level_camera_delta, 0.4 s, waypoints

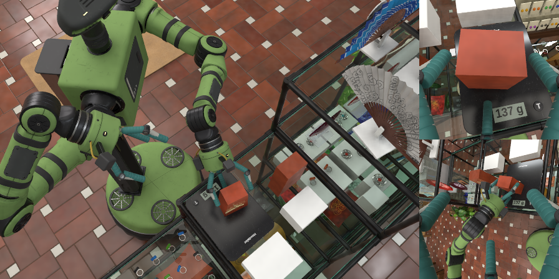R -136 716 310, 80 59 -10, -29 25 -92, 102. L 36 995 305, 35 61 -71, -64 -40 -66, 102. Camera 1077, -2 90 43, 100 3 0

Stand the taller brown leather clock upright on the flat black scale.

R525512503498491501501 L465440585500494500500
